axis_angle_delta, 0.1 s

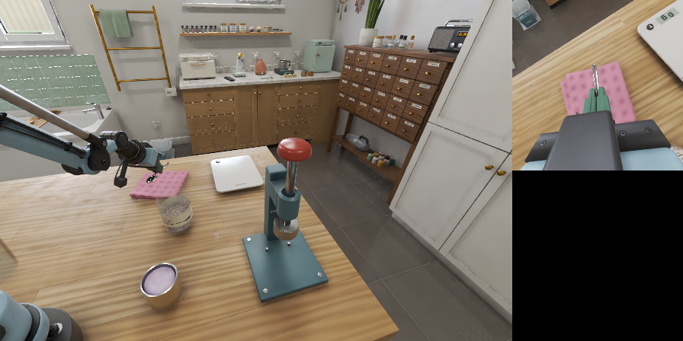R 468 198 78, 58 22 -79, 36 -93 1, 5. Camera 78 -397 486, 73 40 -55, 48 -88 0

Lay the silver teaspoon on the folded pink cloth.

position: 0.2 0.9 -2.9; rotation: 0.17 0.13 0.98 2.5; gripper: 0.0
